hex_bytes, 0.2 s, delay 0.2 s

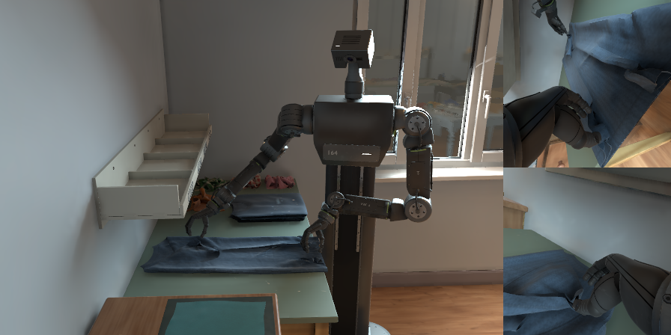R -243 807 1627, -18 87 -46, -93 -30 -21, 34, tips 13 16 104, 17 63 105, 3 63 105, -10 63 102, -24 64 92. L 214 820 1499, 1 86 -52, 100 -2 -2, 34, tips 12 -16 104, 18 -63 105, 3 -63 106, -10 -63 102, -23 -64 92. Base. Camera 867, -1 31 95, 100 2 0

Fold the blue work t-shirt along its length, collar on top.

89C72F74085572C7D09378008008008008008008008008008008008008008008007678047977FD9397F491E800800800800800800800800800800800800800800800800800800
